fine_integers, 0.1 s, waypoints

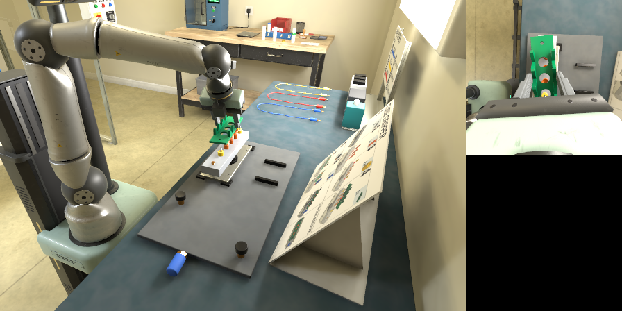R 362 270 154, -3 44 -90, 99 13 3, 50. Camera 662 -438 529, -31 78 -54, 92 38 2
36174,27020,15368,-18291,-20913,-4558,4954

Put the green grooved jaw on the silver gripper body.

36524,28896,14703,-18903,-20190,-4814,4182
